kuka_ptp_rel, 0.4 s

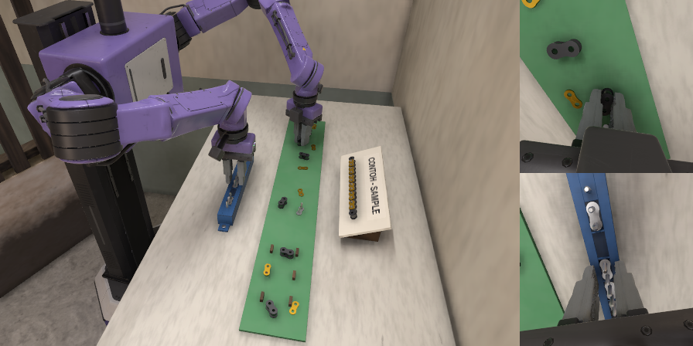R joints 116 43 63 124 -53 -86 4, 393 -121 53, 0 0 -100, -99 -10 0, 22. L joints 120 28 47 98 -45 -72 -43, 512 141 23, 0 0 -100, -89 45 0, 14. Torso joints 672. Base. Camera 656 -802 643, -22 75 -62, 96 28 0

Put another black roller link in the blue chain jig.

R: PTP_REL {A1 2.39, A2 0.12, A3 0.71, A4 -0.54, A5 3.53, A6 -1.76, A7 -0.51}
L: PTP_REL {A1 2.57, A2 0.33, A3 0.44, A4 0.76, A5 2.48, A6 -2.10, A7 0.40}
L: GRIP(9.3)
